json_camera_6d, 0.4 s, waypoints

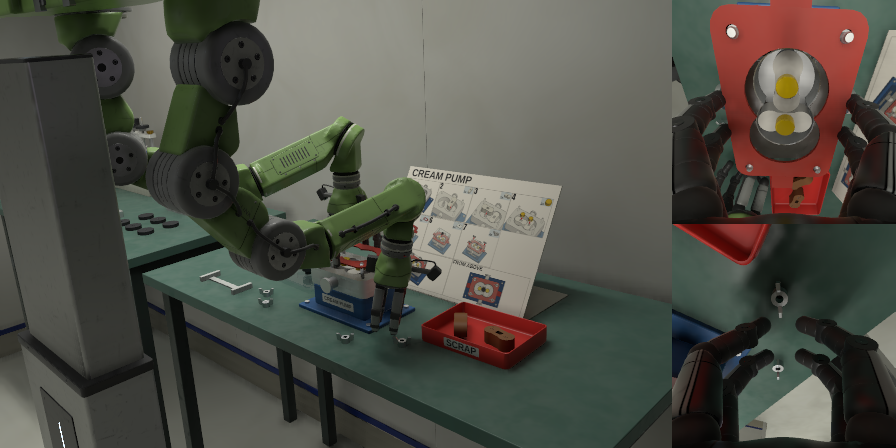R 100 195 1295, -10 94 32, -20 29 -93, 22, tips 18 -19 146, 18 19 146, -18 19 147, -18 -19 147. L 34 61 1451, 7 96 28, 72 -25 65, 111, tips 18 65 148, 18 -62 148, -18 -62 148, -18 65 147. Base. Camera 1465, -7 -96 -29
{"right": {"position": [0.100, 0.195, 1.295], "rotation": [0.974, 0.157, -0.163, -0.204, 0.294, -0.934], "gripper": 0.022, "thumb": [0.018, -0.019, 0.146], "index": [0.018, 0.019, 0.146], "middle": [-0.018, 0.019, 0.147], "ring": [-0.018, -0.019, 0.147]}, "left": {"position": [0.034, 0.061, 1.451], "rotation": [-0.691, -0.160, 0.705, 0.720, -0.245, 0.649], "gripper": 0.111, "thumb": [0.018, 0.065, 0.148], "index": [0.018, -0.062, 0.148], "middle": [-0.018, -0.062, 0.148], "ring": [-0.018, 0.065, 0.147]}, "base": [0.000, 0.000, 0.000]}

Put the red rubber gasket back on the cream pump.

{"right": {"position": [0.099, 0.195, 1.296], "rotation": [0.971, 0.168, -0.172, -0.215, 0.293, -0.932], "gripper": 0.022, "thumb": [0.018, -0.019, 0.147], "index": [0.018, 0.019, 0.147], "middle": [-0.018, 0.019, 0.147], "ring": [-0.018, -0.019, 0.147]}, "left": {"position": [0.035, 0.080, 1.457], "rotation": [-0.682, -0.151, 0.715, 0.727, -0.244, 0.642], "gripper": 0.095, "thumb": [0.018, 0.056, 0.150], "index": [0.018, -0.047, 0.150], "middle": [-0.018, -0.046, 0.150], "ring": [-0.018, 0.044, 0.150]}, "base": [0.000, 0.000, 0.000]}
